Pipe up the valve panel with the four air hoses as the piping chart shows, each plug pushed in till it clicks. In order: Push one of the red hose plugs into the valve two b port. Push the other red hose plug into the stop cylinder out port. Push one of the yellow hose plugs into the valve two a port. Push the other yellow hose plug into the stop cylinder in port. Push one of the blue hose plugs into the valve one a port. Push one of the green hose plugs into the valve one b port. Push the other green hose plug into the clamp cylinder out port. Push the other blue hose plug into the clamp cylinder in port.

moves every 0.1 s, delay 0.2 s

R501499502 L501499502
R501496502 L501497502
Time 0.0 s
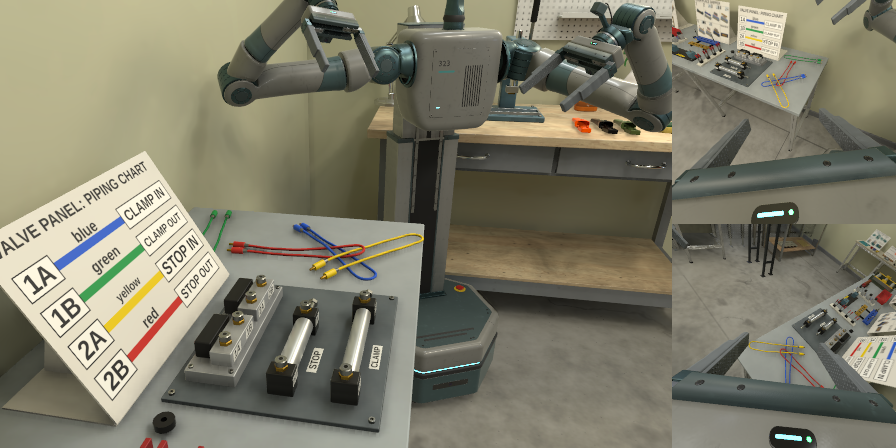C524 R508543556532564430416484448128e431560623 L618558551424560477463488592128e718575605

R501490502e500491500 L501491502e499492500
R501481501e500482500 L501482501e499483500
R501472501e500473500 L500472501e499473500
R501465502e500466500 L500465502e499467499
R501460502e499460501 L500460502e499463497
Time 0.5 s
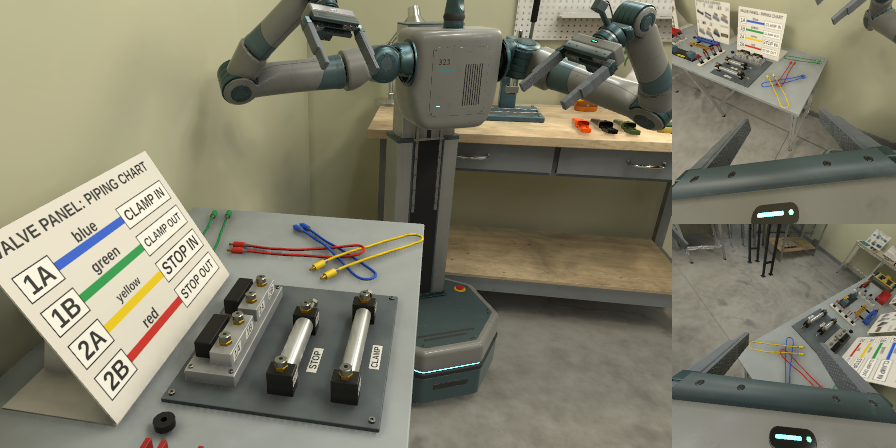C524 R508540555532564430416484448128e431556623 L618554551424560477463488592128e718570605

R501464502e499464500 L501464502e499467498
R501468501e500468500 L501468501e499470499
R501469501e500470500 L501470501e499471500
R501470501e500472500 L501471501e500472500
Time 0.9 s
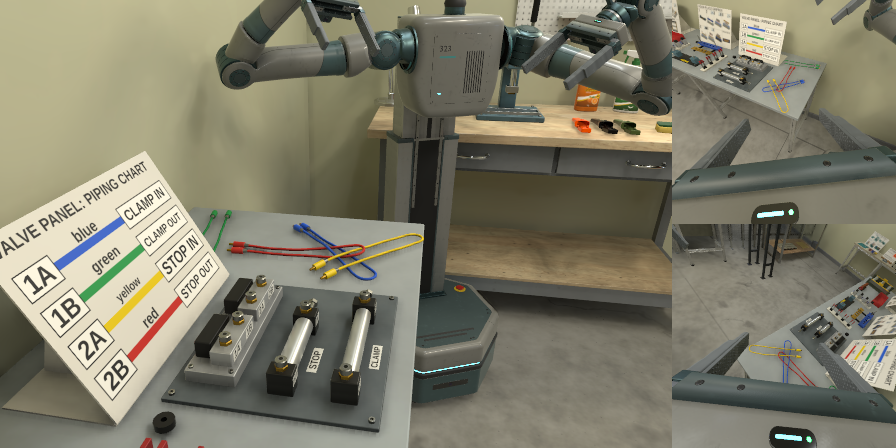C524 R508529556532564430416484447128e431545623 L617543551424560477463488592128e717560604

R500475502e500477500 L501475502e500476501
Re501486500 L501484502e500484502
R501492502
hold
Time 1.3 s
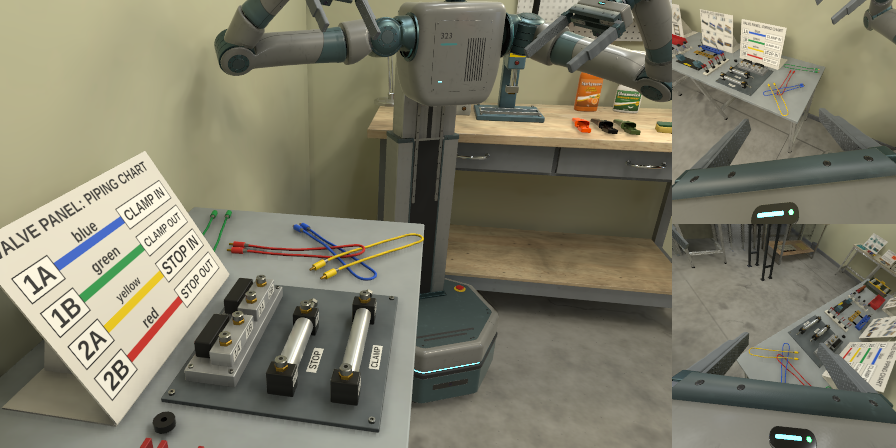C524 R508520556532564430416484447128e431537623 L617535551424560477463488592128e718552605

hold
hold
hold
hold
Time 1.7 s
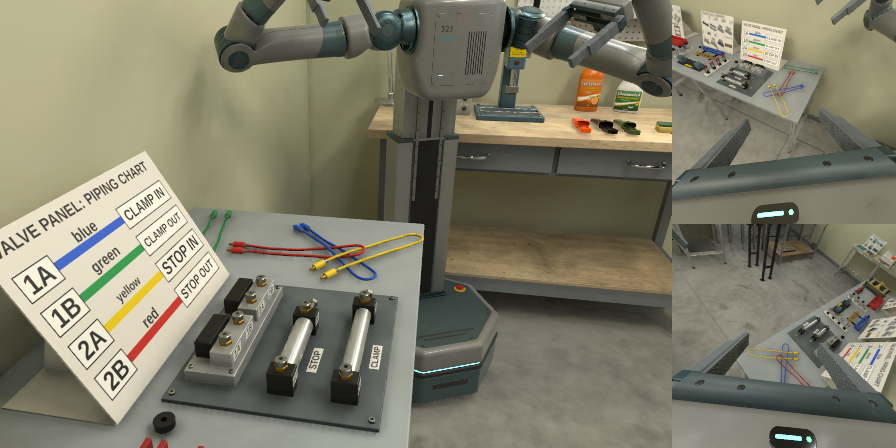C524 R508520555532564430416484447128e431537623 L617534551424560477463488592128e718551605

B506503494
B517510482
B530517467
B541523455
B549527447
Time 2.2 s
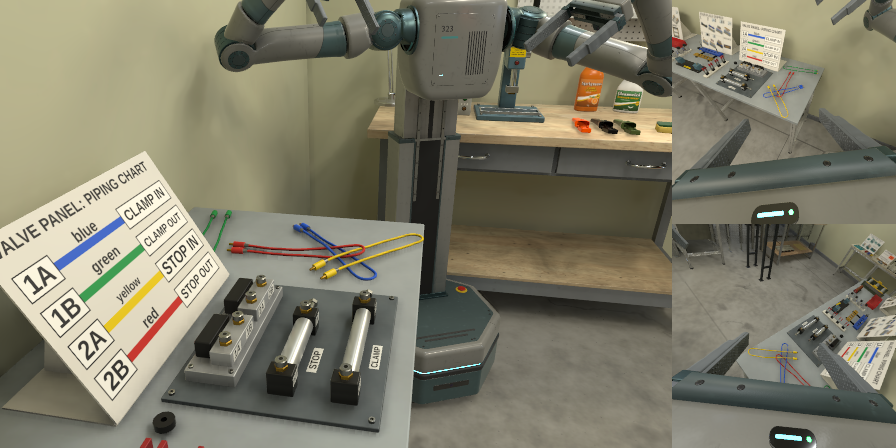C524 R506519556530563428415484450128e433536626 L615533547423561480466489594128e718551593

B554530442
B555530441
B552528444
B544524451
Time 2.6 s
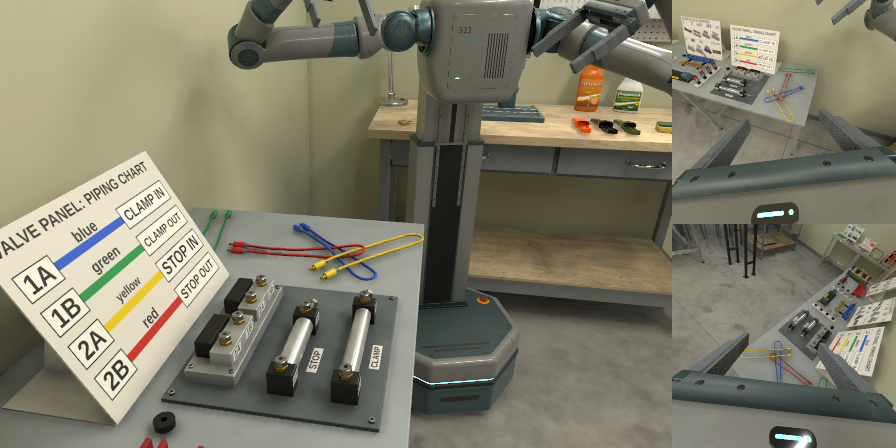C524 R504520550518564425408484464128e442536633 L610534525421560492481488597128e718551555

B534519461
B523513474
B510506488
B503501494
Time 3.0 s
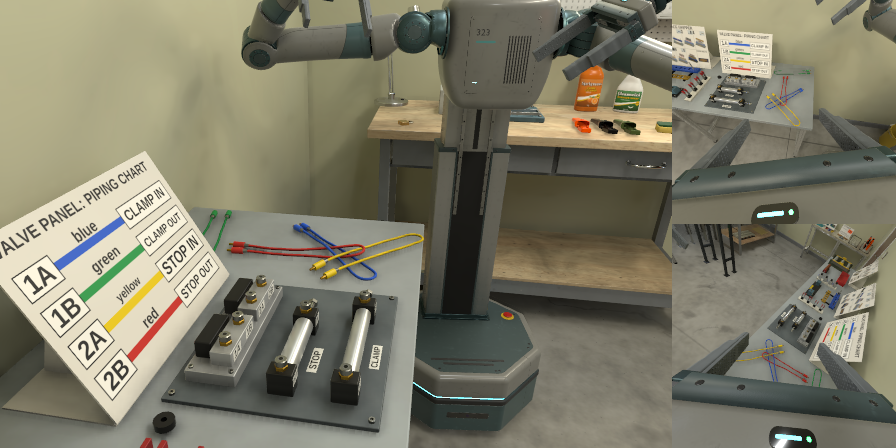C524 R500520548508564423404484477128e448537637 L602534509420560503494488599128e713551527

B501500489
B504502479
B506503470
B509503462
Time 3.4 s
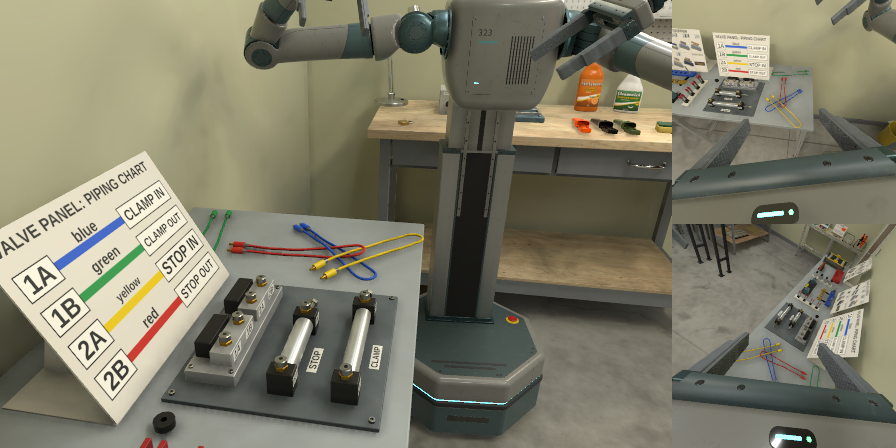C524 R497519551505563423403484480128e448537642 L598533509420560505498488599128e709551523

R502499499 B511503454
B513504447
B514505440
B515505434
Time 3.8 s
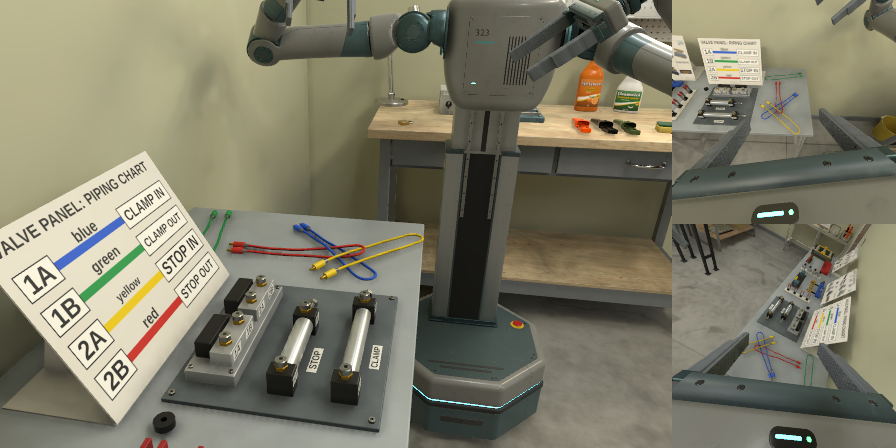C524 R488519561496564423402484491128e450537659 L583534507422560515509488599128e693551507

B516505428
B517505423
B518505419
B518505417
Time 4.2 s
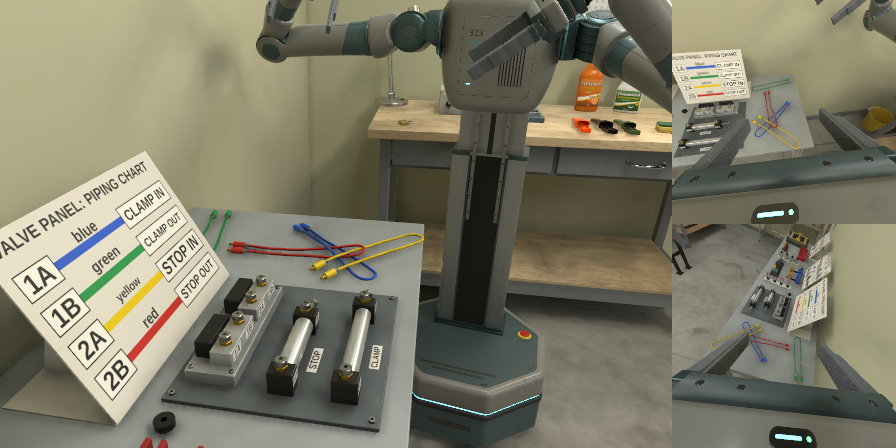C524 R475519581481564425402484511128e457537686 L557534510426560530529488595128e665551488

B519505415
B519506414
B519506414
B519506416
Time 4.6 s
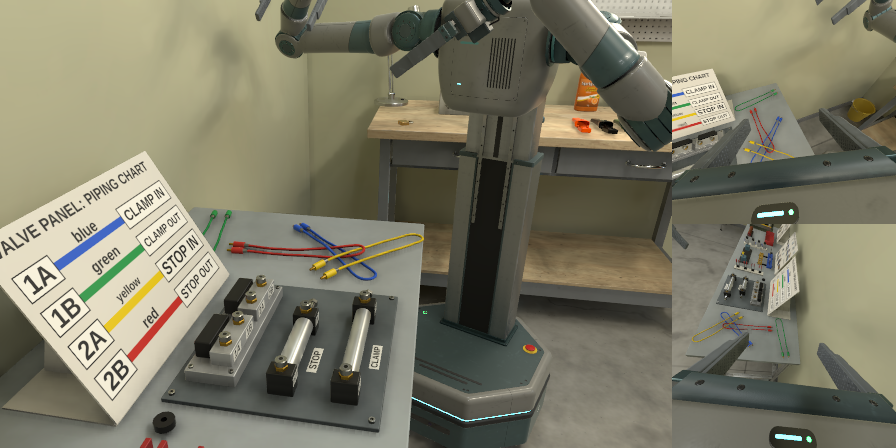C524 R464519610464564432407484534128e473537716 L527534520436560547551488585128e625551473

B519505418
B518505420
B517505424
B516505429
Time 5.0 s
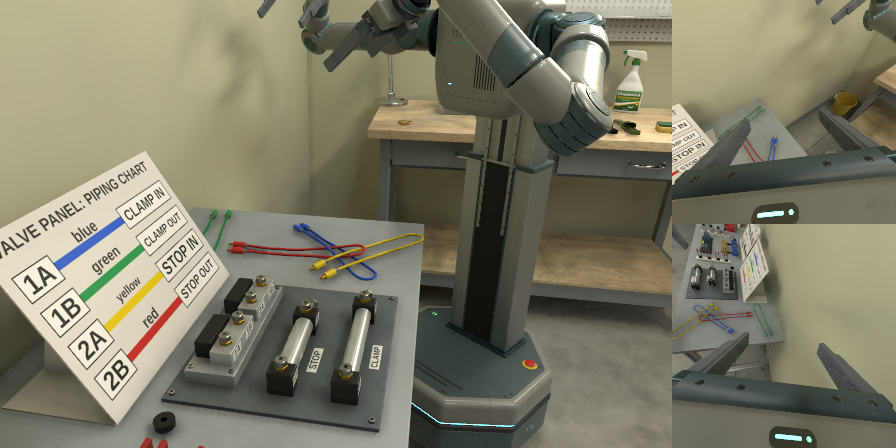C524 R461519639448564443418484555128e495537740 L500534537449560561570488570128e585551467

B515505434
B513504440
B511504448
B510503456
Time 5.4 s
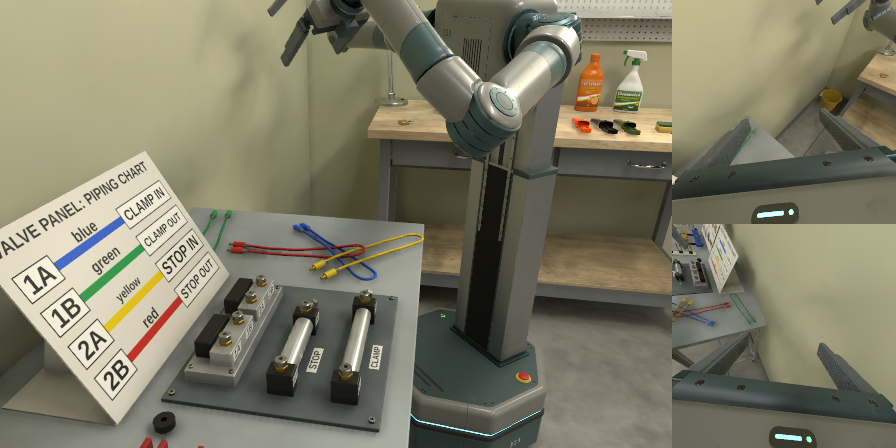C524 R464519664438564454431484571128e516537755 L482534557462561570583488555128e552551470

B508503463
B506502471
B504502480
B503501489
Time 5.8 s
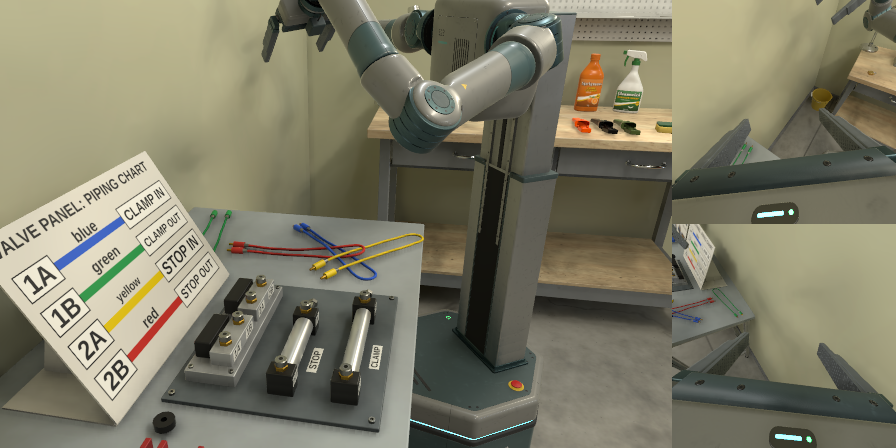C524 R468519679433564462441484579128e530537762 L472534570471561574589488544128e533551475

hold
hold
hold
hold
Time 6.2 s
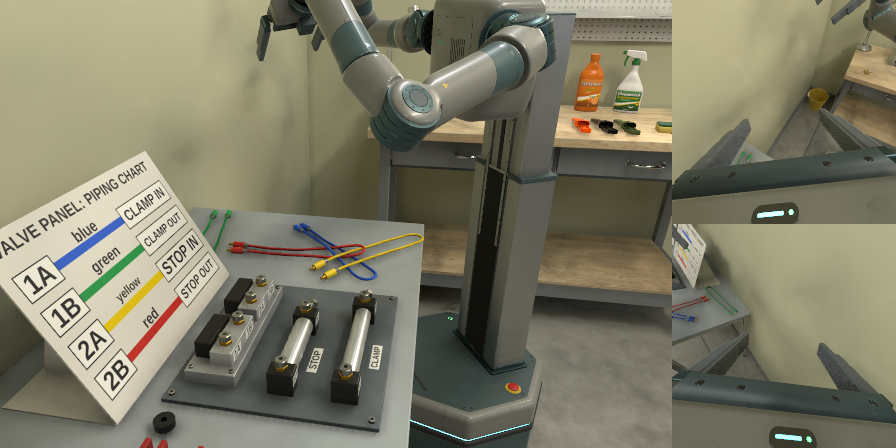C524 R469519682432564464443484581128e532537763 L471534573473560575590488542128e530551476

L506503495500500500460
L511507489500500500460
L518515481500499500460
L524522474499497500460
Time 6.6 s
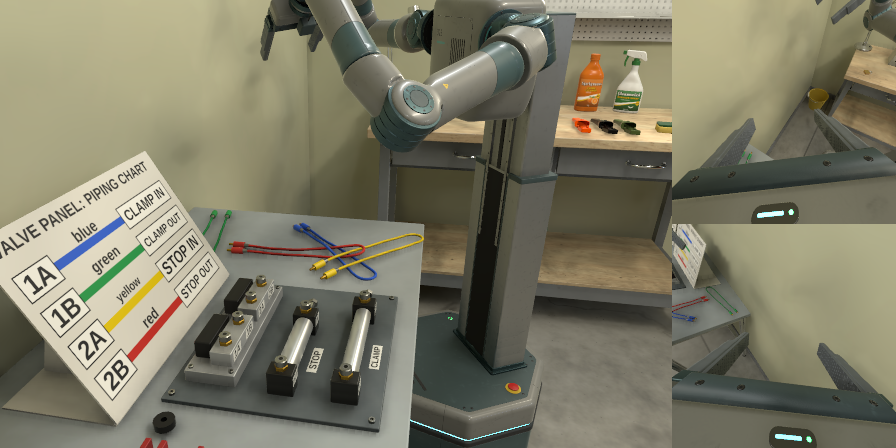C524 R469519682432564464443484580128e532537763 L472535572473561575590488542088e531552475

L529531467498493499460
L532539463496489498474
L534546461495485497500
L534550460494483497500
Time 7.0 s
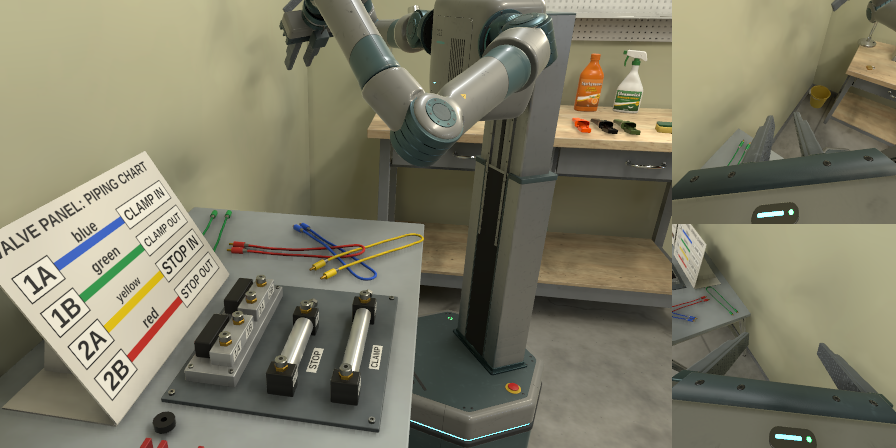C524 R469519682432564464443484580128e532537763 L479543563469562572587488547022e543557467

L533552461494483497500
L532553461494483498500
L528554460495483498500
L524555458495483498500
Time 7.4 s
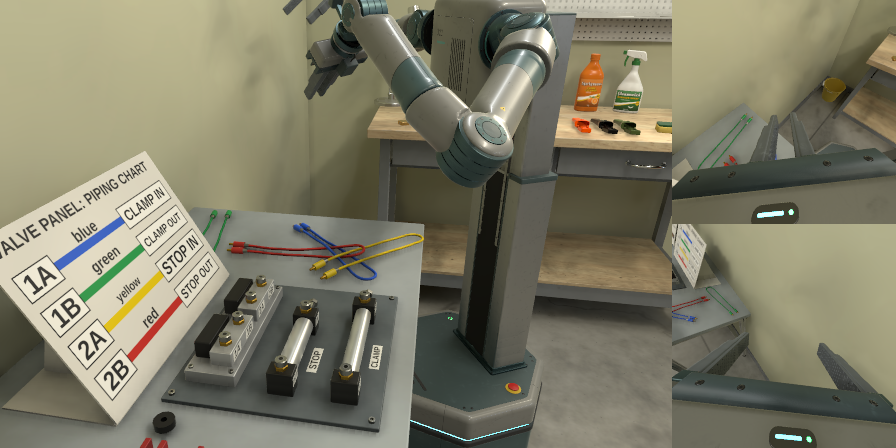C524 R469519682432564464443484580128e532537763 L489559551458567562577489563022e562563457

L517555456496483499500
L512555454496484499500
L508555453496484499500
L507556452496483499500
